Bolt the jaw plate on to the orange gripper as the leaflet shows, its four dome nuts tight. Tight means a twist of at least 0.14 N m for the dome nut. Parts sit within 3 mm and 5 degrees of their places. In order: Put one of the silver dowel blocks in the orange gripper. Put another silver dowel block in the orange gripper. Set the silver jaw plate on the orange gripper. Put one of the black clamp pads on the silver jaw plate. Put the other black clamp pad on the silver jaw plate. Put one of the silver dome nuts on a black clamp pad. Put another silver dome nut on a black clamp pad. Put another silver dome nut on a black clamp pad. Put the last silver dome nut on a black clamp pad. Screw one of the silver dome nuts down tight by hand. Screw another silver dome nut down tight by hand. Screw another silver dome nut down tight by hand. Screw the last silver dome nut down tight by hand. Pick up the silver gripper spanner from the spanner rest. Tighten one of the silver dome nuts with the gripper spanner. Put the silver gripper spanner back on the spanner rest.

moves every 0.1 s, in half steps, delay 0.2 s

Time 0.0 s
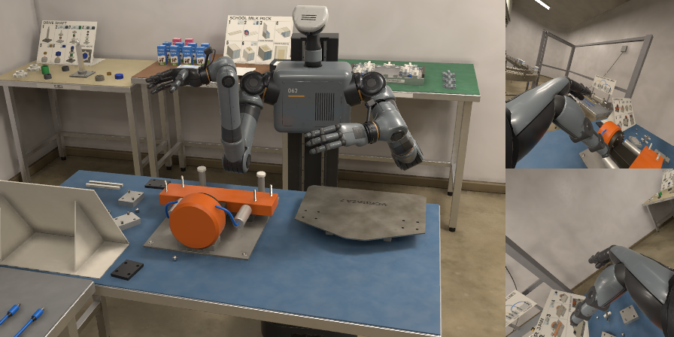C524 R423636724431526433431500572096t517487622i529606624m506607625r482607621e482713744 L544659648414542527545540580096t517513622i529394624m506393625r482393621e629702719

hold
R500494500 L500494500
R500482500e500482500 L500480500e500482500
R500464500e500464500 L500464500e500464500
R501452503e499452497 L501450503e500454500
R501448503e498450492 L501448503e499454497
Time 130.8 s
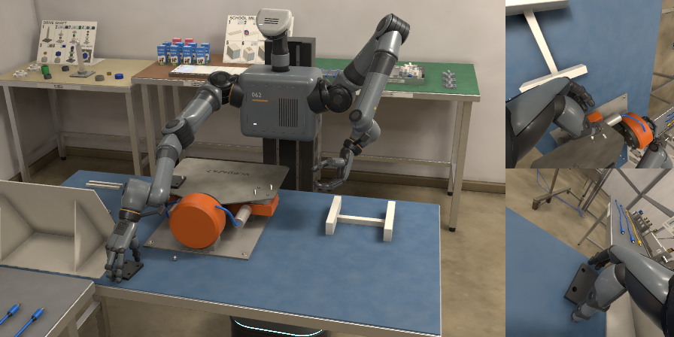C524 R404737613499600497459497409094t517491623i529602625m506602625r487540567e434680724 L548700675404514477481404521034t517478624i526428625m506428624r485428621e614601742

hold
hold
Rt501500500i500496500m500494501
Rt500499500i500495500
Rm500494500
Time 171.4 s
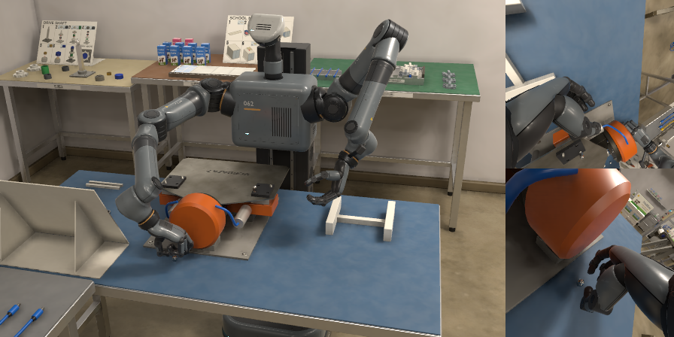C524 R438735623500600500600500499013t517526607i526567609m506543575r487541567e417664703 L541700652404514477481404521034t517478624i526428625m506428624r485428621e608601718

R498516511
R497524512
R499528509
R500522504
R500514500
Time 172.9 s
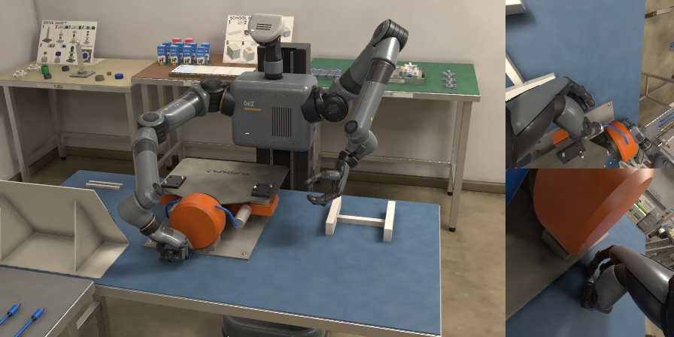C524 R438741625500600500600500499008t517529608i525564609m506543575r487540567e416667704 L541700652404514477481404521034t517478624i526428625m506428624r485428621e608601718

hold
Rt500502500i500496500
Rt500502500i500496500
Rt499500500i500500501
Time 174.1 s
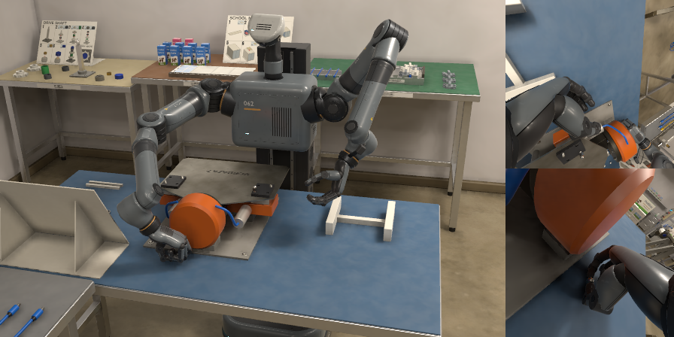C524 R438741625500600500600500499001t517533606i525557608m506544570r487541562e416667704 L541700652404514477481404521034t517478624i526428625m506428624r485428621e608601718

R500498500
R500492500i499494498m500500497r500501497
R505478496496500500500
R514464492490500501500
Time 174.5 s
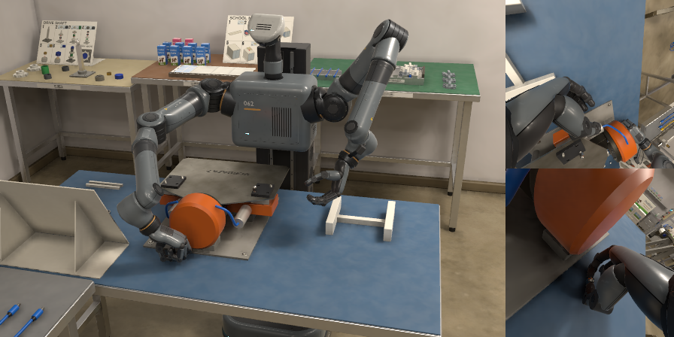C524 R438741625500600500600500499001t517533607i525557608m506544567r487541559e416667704 L541700652404514477481404521034t517478624i526428625m506428624r485428621e608601718

R532450482483500501500t501505498m500501498r500501499e482468510
R551440470476500502500e486462508
R565434467474500501500e489460507
R570434470475500499500e492466505
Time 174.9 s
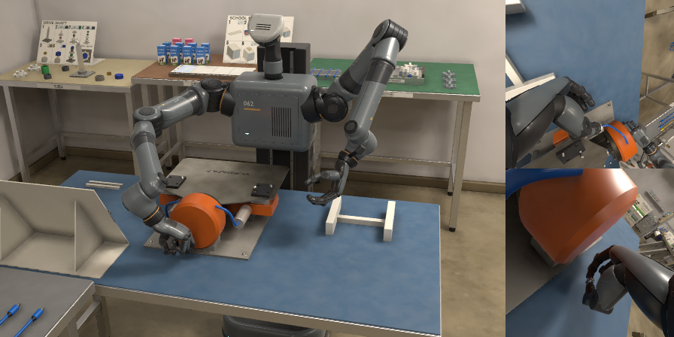C524 R443732621499600491600501498001t517533607i525556609m506544564r487542557e413662706 L541700652404514477481404521034t517478624i526428625m506428624r485428621e608601718

R574432479483500497500e501468498
R575434492493500496500e509468494
R577436505e509470494
R578436514500500496500e508466495
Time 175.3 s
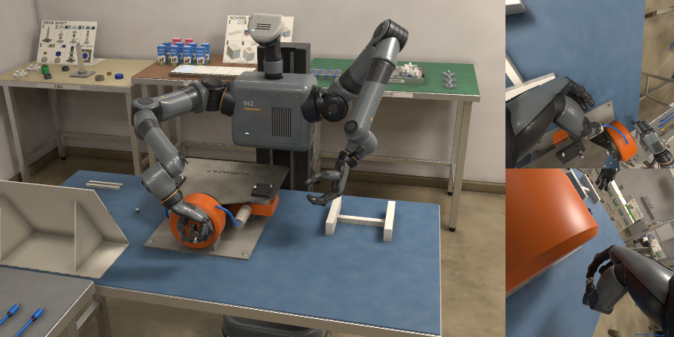C524 R458718616499597477600500498001t517533607i525556609m506545564r486542556e412654707 L541700652404514477481404521034t517478624i526428625m506428624r485428621e608601718

R579438524505498496500
R577444535513500498500
R578450541519500500500
R579460548522500499500
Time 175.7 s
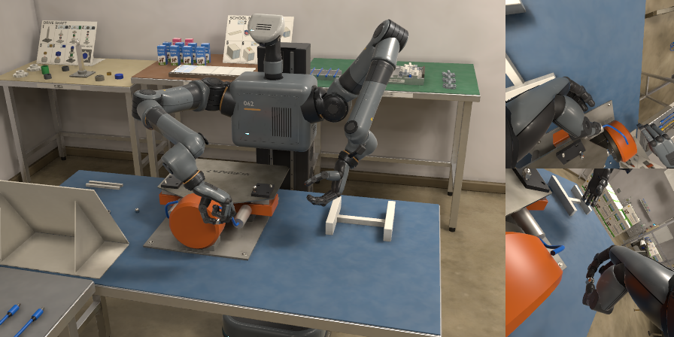C524 R475705619502598479600498499001t517533607i525556609m506545564r486542556e414647706 L541700652404514477481404521034t517478624i526428625m506428624r485428621e608601718

R576472548521500501500e523474488
R566484545520500503500e526474488
R553494537515500502500
R532498524509500501500t502505499i500493496
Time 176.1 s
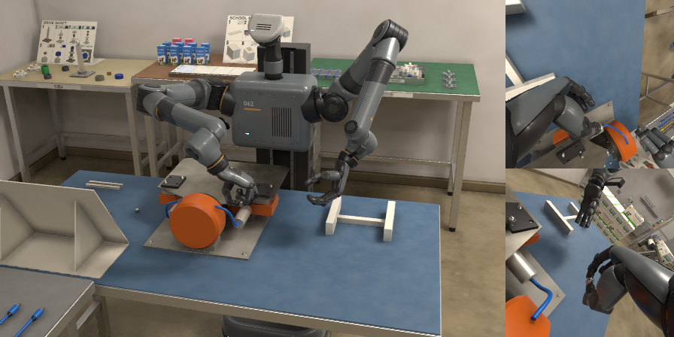C524 R492697630501600494600499499001t517533607i525556609m506545564r486542556e418641704 L541700652404514477481404521034t517478624i526428625m506428624r485428621e608601718

R516500512504500500500
hold
R502500501
hold
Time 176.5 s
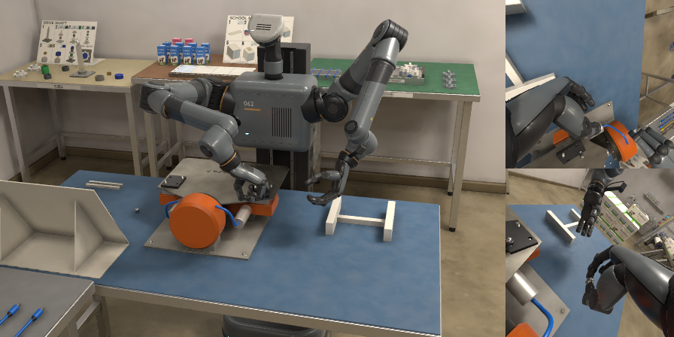C524 R498697634500600500600500499001t517532607i525556609m506545564r486542556e421639702 L541700652404514477481404521034t517478624i526428625m506428624r485428621e607601718

hold
B497500500
B487500500
B473500500
B460500500
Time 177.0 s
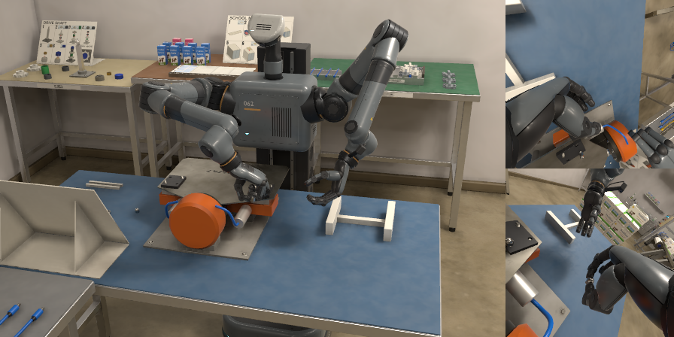C524 R498697635500600500600500498001t517532607i525556609m506545564r486542556e421639702 L541701652404514477481404521034t517478624i526428625m506428624r485428621e608601718

B449500501
B441500501
B438500500
B440500500
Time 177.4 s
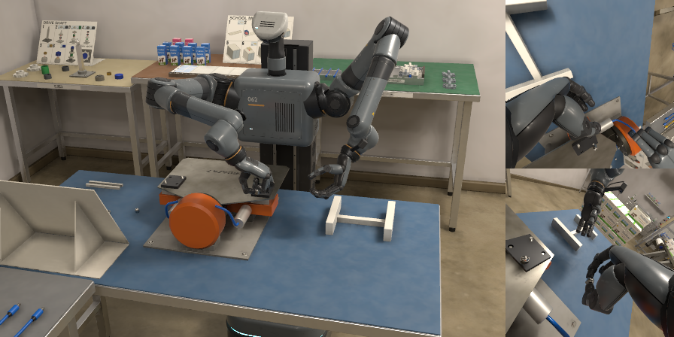C524 R502697650500600500600500498001t517532607i525556609m506545564r486542556e426639717 L546701667404514477481404521034t517478624i526428625m506428624r485428621e612601733

B444500500
B451500500
B462500500
B476500500
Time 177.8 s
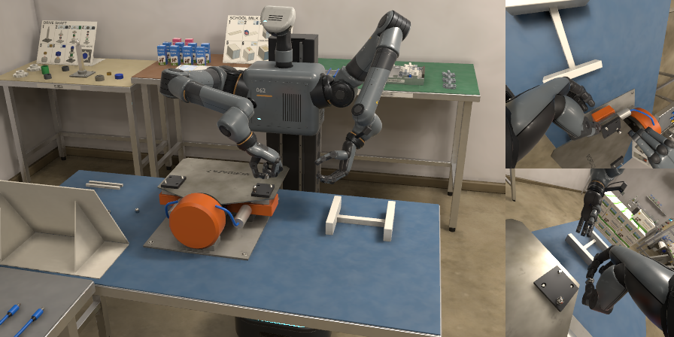C524 R510697675500600500600500499001t517532607i525556609m506545564r486542556e433639742 L553700692404514477481404521034t517478624i526428625m506428624r485428621e619601758

B490500500
hold
hold
hold
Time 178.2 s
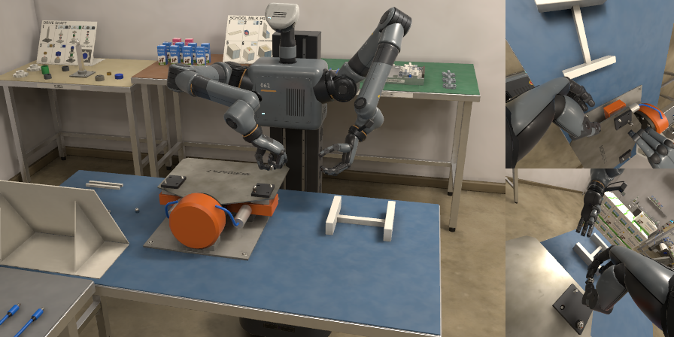C524 R514696686500600499600500499001t517532607i525556609m506545564r486542556e436639753 L557700704404514477481404521034t517478624i526428625m506428624r485428621e623601769

hold
hold
hold
hold
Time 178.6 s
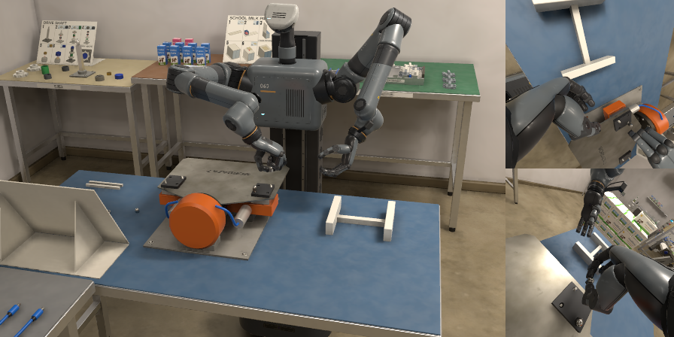C524 R513697685500600500600500499002t517532607i525556609m506545564r486542556e436639752 L556700703404514477481404521034t517478624i526428625m506428624r485428621e622601769

hold
hold
R499518502
R500538500
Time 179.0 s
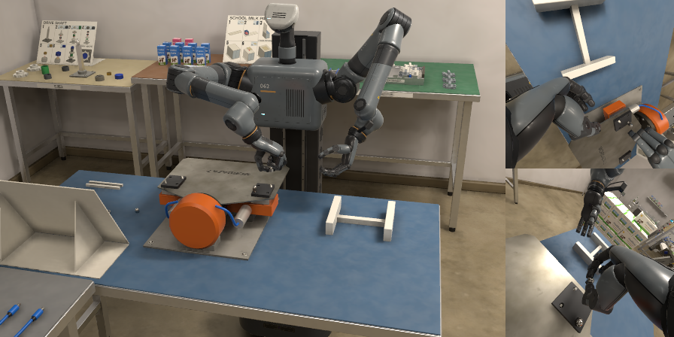C524 R513697685500600500600500499002t517532607i525556609m506545564r486542556e436639752 L556701702404514477481404521034t517478624i526428625m506428624r485428621e622601769

R500548500
R498542499
R500524500
R501508503
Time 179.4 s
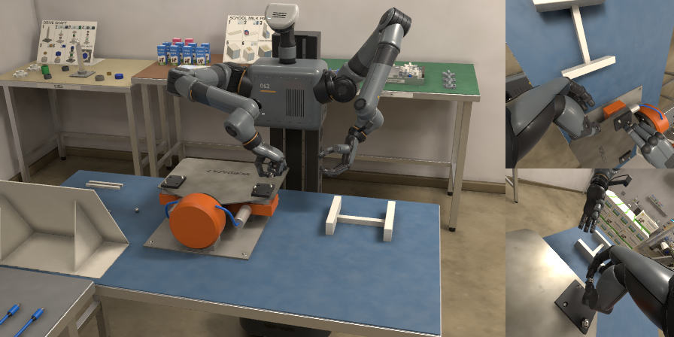C524 R513703685500600500600500498002t517532607i525556609m506545564r486542556e436642752 L556700702404514477481404521034t517478624i526428625m506428624r485428621e622601769

hold
hold
hold
R500504500
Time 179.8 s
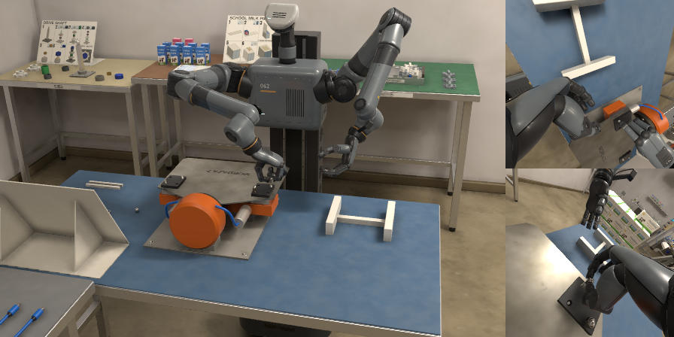C524 R513707685500600500600500498002t517532607i525556609m506545564r486542556e436644751 L556700703404514477481404521034t517478624i526428625m506428624r485428621e622601769

R501508503
R501510505
R502510504
R502508501e504496498
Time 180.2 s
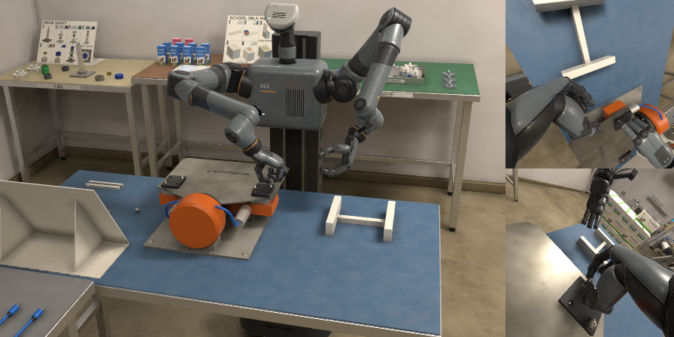C524 R513708685500600500600500498002t517532607i525556609m506545564r486542556e436644751 L556700702404514477481404521034t517478624i526428625m506428624r485428621e622601769

R501506498
R501502498
R503502502
R502502504
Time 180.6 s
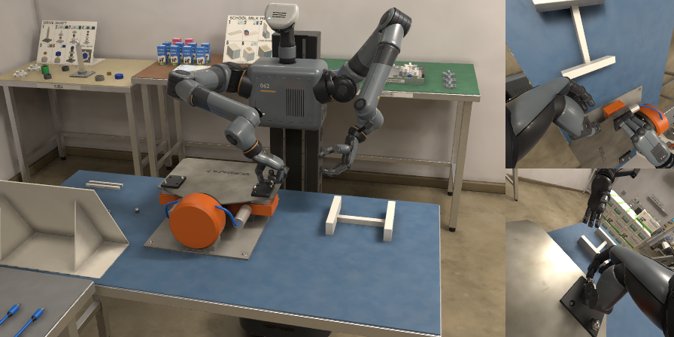C524 R513709685500600500600500498001t517532607i525556609m506545564r486542556e436644751 L556700703404514477481404521034t517478624i526428625m506428624r485428621e623601769

R500502504
R498504503
R496504502
R496504500
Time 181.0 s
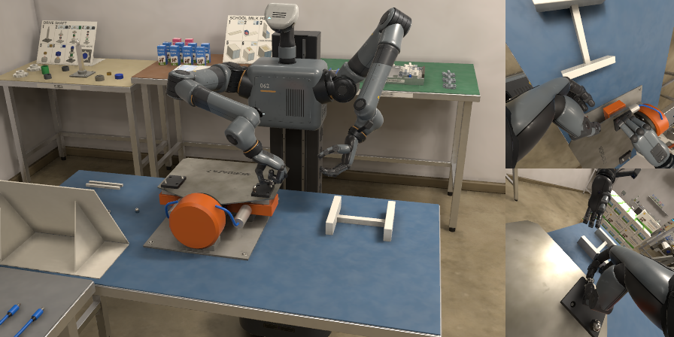C524 R514709686500600500600500498001t517532607i525556609m506545564r486542556e436644751 L556700703404514477481404521034t517478624i526428625m506428624r485428621e623601769

R497504498
R499506497
R503508499
R503506499
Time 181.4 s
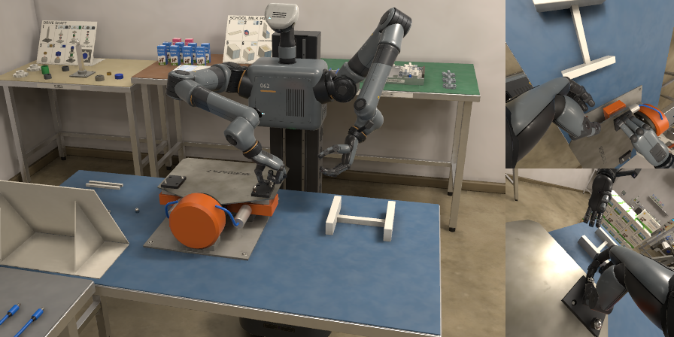C524 R513710686500600500600500498002t517532608i525556608m506545564r486542556e436644752 L556700703404514477481404521034t517478624i526428625m506428624r485428621e623601769

hold
hold
R501506498499538502500
R499504497498576503500e484428530
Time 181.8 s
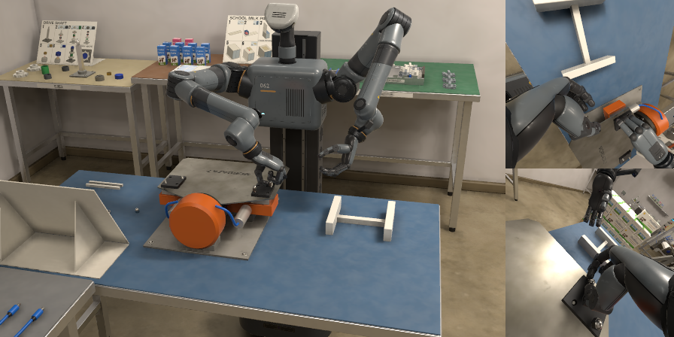C524 R513710686500600500600500498002t517531608i525555608m506545564r486542556e436645751 L556700703404514477481404521034t517478624i526428625m506428624r485428621e623601769

R498500499499578502500
R499500502498558499500i500497499
R500500500498546499500e522432513
R498500499497540501500e545418511
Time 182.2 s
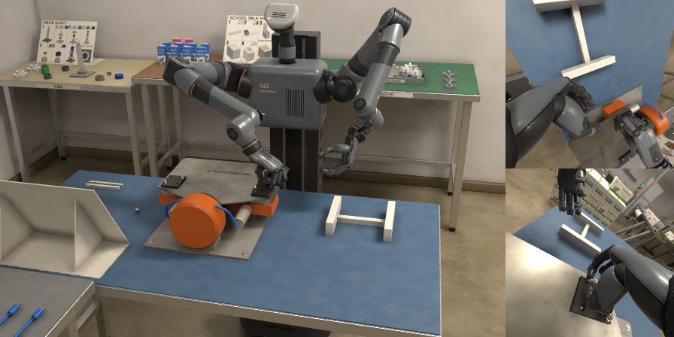C524 R513711686499600500589501455002t516531608i525554607m506545564r486542556e434634756 L556700703404514477481404521034t517478624i526428625m506428624r485428621e623601769

R498500499497540501500
R497498498499540502500e550438510
R498500499500544500500t503508497e506486506
R500502500500548500500e465534500
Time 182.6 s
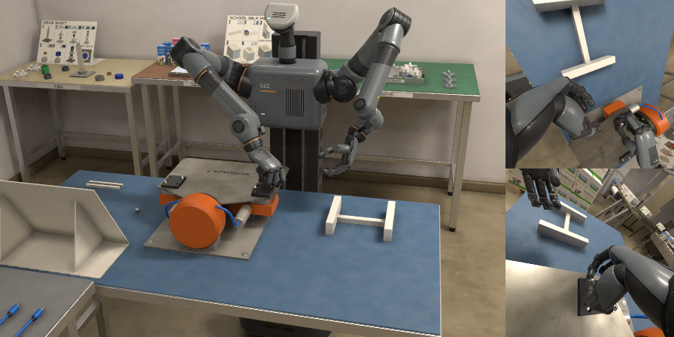C524 R513711686500600500572500431002t517531608i525555608m506545564r486542556e442618758 L556700703404514477481404521034t517478624i526428625m506428624r485428621e623601769

R500500500498552499500e455554494
R501498498497554498500
R501498498497570501500
R500498500499592502500e533508476
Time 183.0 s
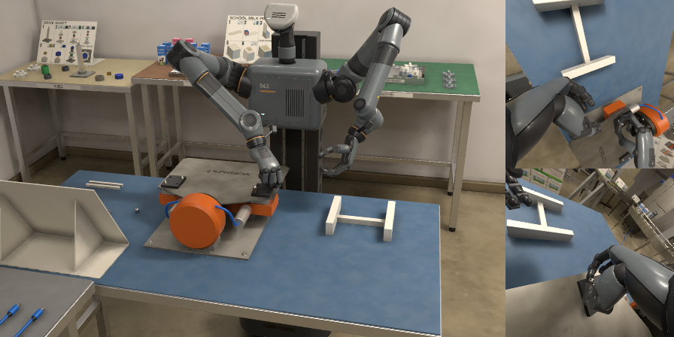C524 R512711686500600500544500410001t517532608i525555608m506545564r486542556e439621758 L556700703404514477481404521034t517478624i526428625m506428624r485428621e622601769

R500498500497606501500
R501498498496612502500e578496461
R501496498498612503500
R501496498498610503500e590506463
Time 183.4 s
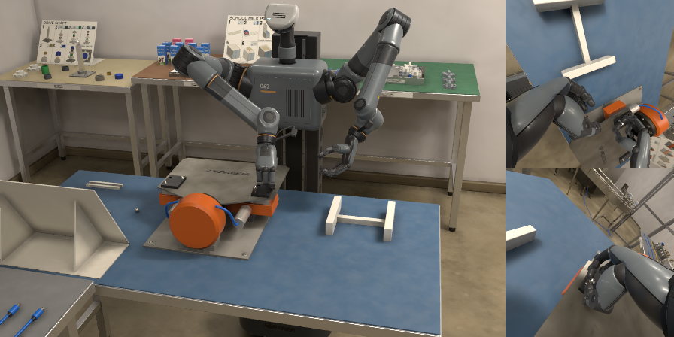C524 R512711686501600500478500403001t517532608i525555608m506545564r486542556e444624754 L556700703404514477481404521034t517478624i526428625m506428624r485428621e622601769

R503492499499578502500
R501486498501536503500
R499484497
hold
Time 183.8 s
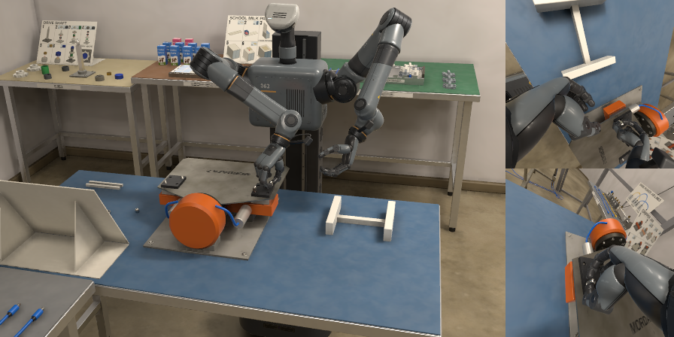C524 R512711687500600499423500436002t517532608i525556609m506545564r486542556e460625747 L557701703404514477481404521034t517478624i526428625m506428624r485428621e622601769

hold
Rt502506497
Rt501503498i500498498
Rt500499500i500501500
Rt500499500
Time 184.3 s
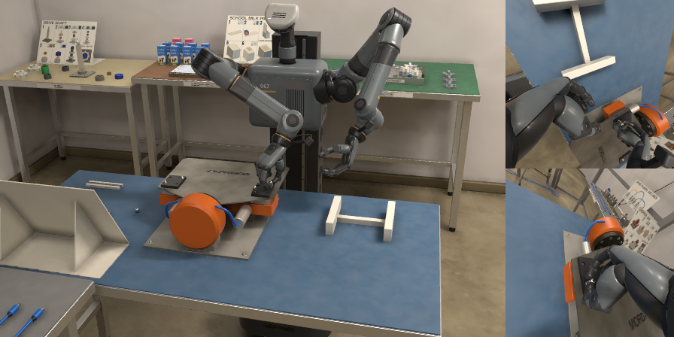C524 R512711687499600500422500437002t517532608i525556610m506545564r486542556e461625746 L556700702404514477481404521034t517478624i526428625m506428624r485428621e622601769

R498494499501500498500t500499500i500503501
R500500500t500498500i500503500
Rt500496500i500504500
Rt500492501i501509499m500499505r500499504
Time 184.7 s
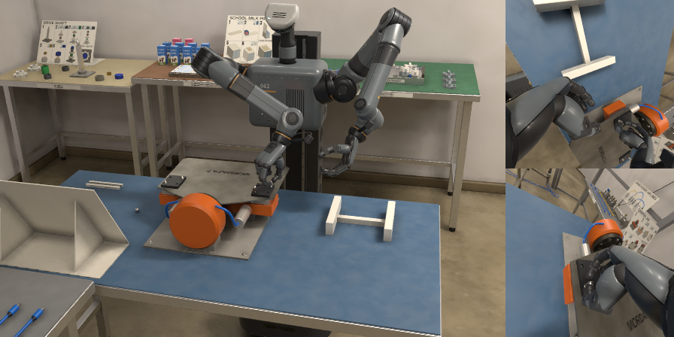C524 R512709686500600500422500437004t517530608i525558610m506545564r486542556e461624746 L556700703404514477481404521034t517478624i526428625m506428624r485428621e622601769

Rt500495500m500498507r500498506
Rt500499499m500499507r500498507
Rm500500506r500499506
R492484498498500499500m500501504r500500504
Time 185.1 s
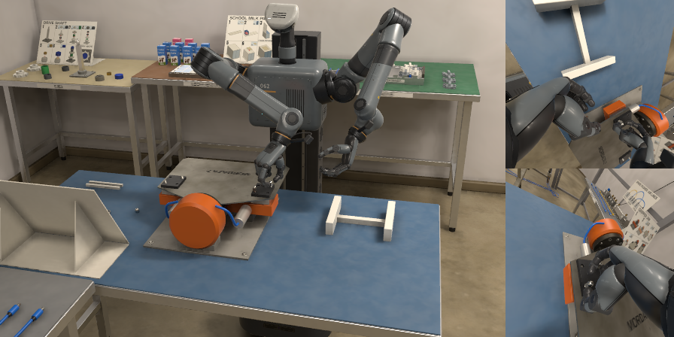C524 R512709686500600500422500437014t517524609i526566609m506543569r487541561e461624746 L556700703404514477481404521034t517478624i526428625m506428624r485428621e622601769

R484462492496500500500m500501503
R461448483491502499500r500500501
R435446472488502497500e454472530
R418454462485502498500e446476535
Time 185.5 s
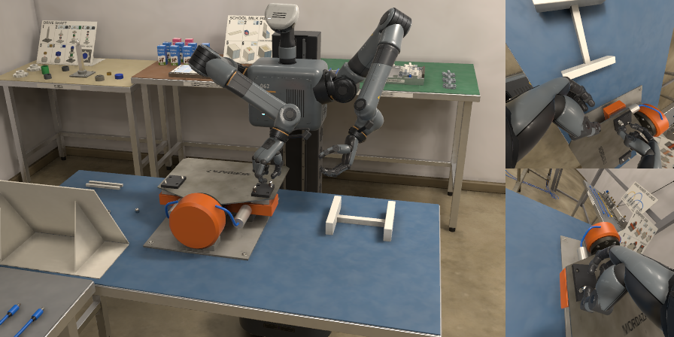C524 R510704685500600497422499437013t517526608i526567609m506544574r487540566e459623748 L556700702404514477481404521034t517478624i526428625m506428624r485428621e622601769

R408466458487504499500
R405480456488504500500
R405490456487502502500
R403498460489502503500e457508521
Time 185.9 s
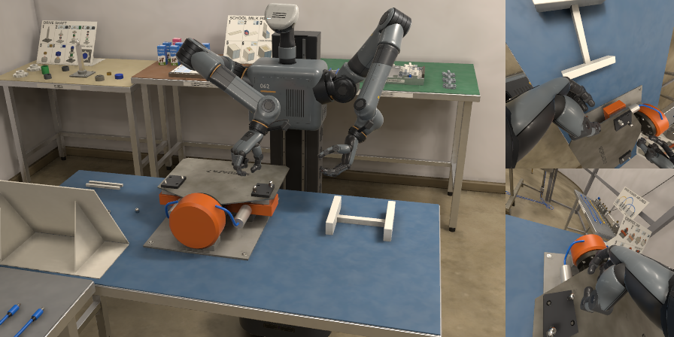C524 R492695677501599487421493439013t517526607i526567609m506544575r487540566e448618755 L556700703404514477481404521034t517478624i526428625m506428624r485428621e622601769

R402498461491502504500e461508521
R401500463491504504500e465510519
R400502465492504505500e468514518
R397500465495502504500e469514516
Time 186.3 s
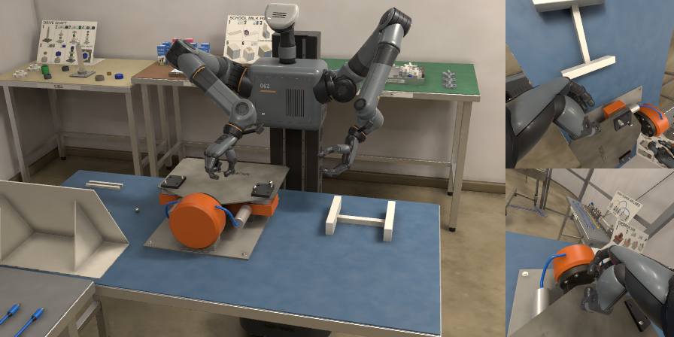C524 R471694668499598480420487441013t517526607i526567609m506544575r487540566e438620760 L556700703404514477481404521034t517478624i526428625m506428624r485428621e623601769

R398500468495502504500e471514517
R396500474498504503500e474512517
R398500480498504503500e476512516
R396500486498504503500
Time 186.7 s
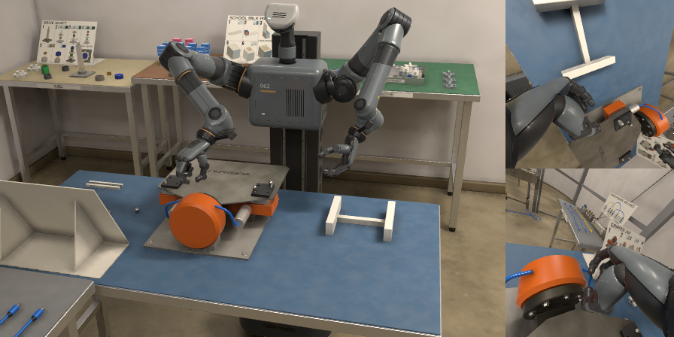C524 R448694661496597477419483444013t517526607i526567609m506544575r487540566e432623763 L556701703404514477481404521034t517478624i526428625m506428624r485428621e622601769

R396500491500504504500
R393498496500504504500
R393500503500504504500e478508521
R395500511e478504524
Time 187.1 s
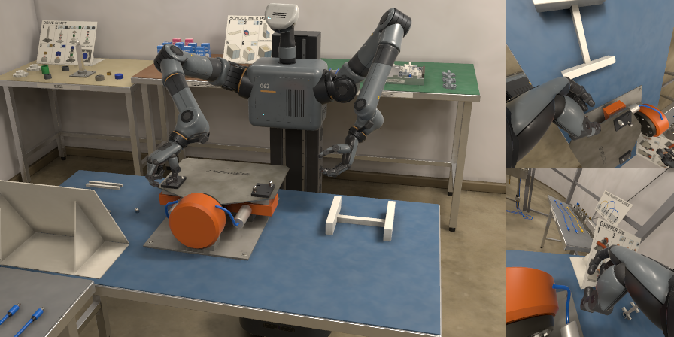C524 R426694658492597477418481446013t517526607i526567609m506544575r487540566e426626767 L556700703404514477481404521034t517478624i526428625m506428624r485428621e622601769

R395502518501502503500e476508528
R400512526501504503500e474514527
R402526530502504504500e473522526
R412544533502504504500e470534526
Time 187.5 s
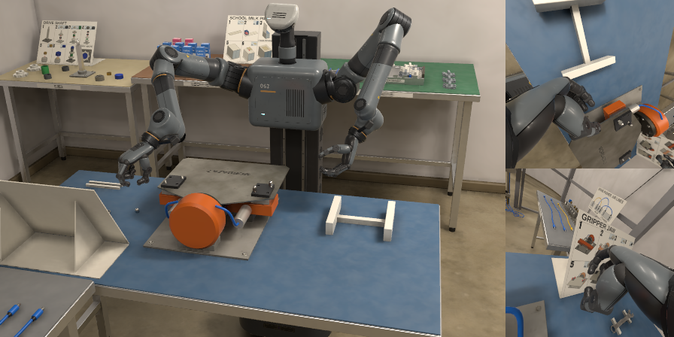C524 R403694661490597477417479448013t517526607i526567609m506544575r487540566e422628772 L556700703404514477481404521034t517478624i526428625m506428624r485428621e622601769

R418558535503504502500
R424566536505504499500
R426566537508504498500
R427566540509504496500
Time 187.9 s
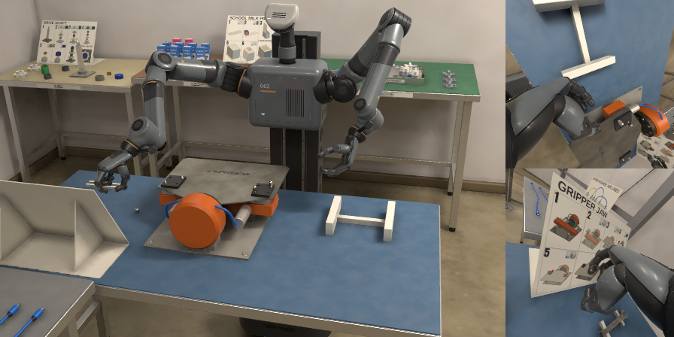C524 R384705668487597480416479450013t517526607i526567609m506544575r487540566e416634777 L556700703404514477481404521034t517478624i526428625m506428624r485428621e622601769

R427566542511504493500
R428566545514502492500
R432564543515502490500
R437560539513504489500
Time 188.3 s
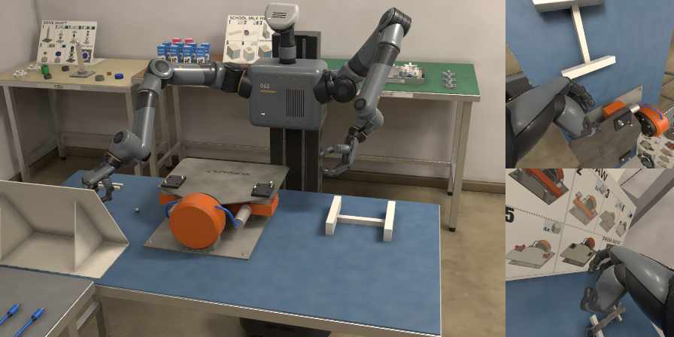C524 R368719677491599488414487450013t517526607i526567609m506544575r487540566e413641778 L556700703404514477481404521034t517478624i526428625m506428624r485428621e622601769

R447552533512504491500
R465542523509502494500
R481528512505500496500
R493516503
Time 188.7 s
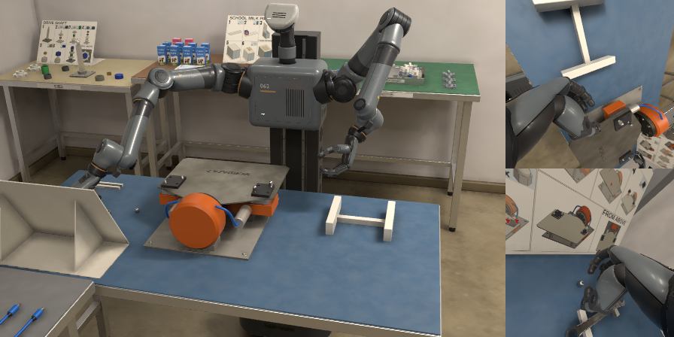C524 R356732686498600498413498451013t517526607i526567609m506544575r487540566e413649776 L556700702404514477481404521034t517478624i526428625m506428624r485428621e622601769

hold
hold
hold
hold
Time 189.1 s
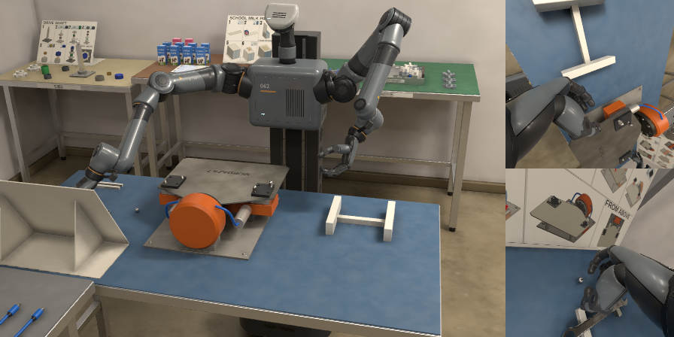C524 R355735686500600499413500451013t517526607i526567609m506544575r487540566e414652774 L556700702404514477481404521034t517478624i526428625m506428624r485428621e622601769

hold
R502500501e491516511
Re490528517
R499502502e487532518
Re489540519
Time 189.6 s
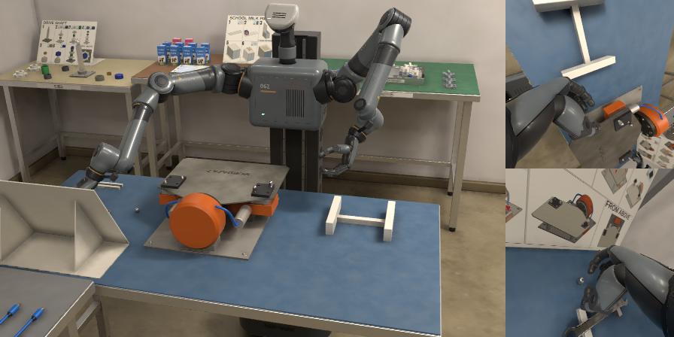C524 R355735686500600499413500451013t517526607i526567609m506544575r487540566e413653775 L556701702404514477481404521034t517478624i526428625m506428624r485428621e622601769

R499502502e490540520
R501500498500500500500e494536513
Re497534510
R503500499e498532511
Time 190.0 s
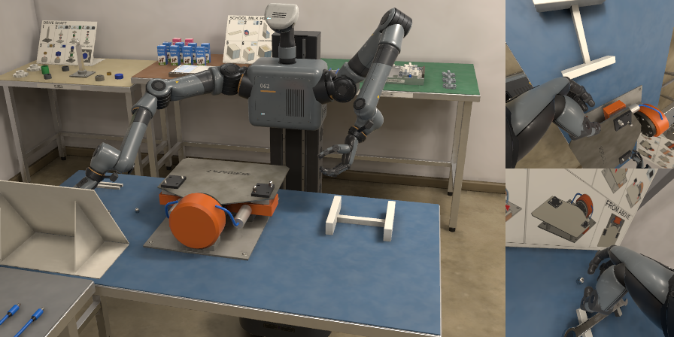C524 R355735686500600499413499451013t517526607i526567609m506544575r487540566e411660779 L556700703404514477481404521034t517478624i526428625m506428624r485428621e623601769

Re500536512
Re502542508
R500502500e504540505
Re505536503
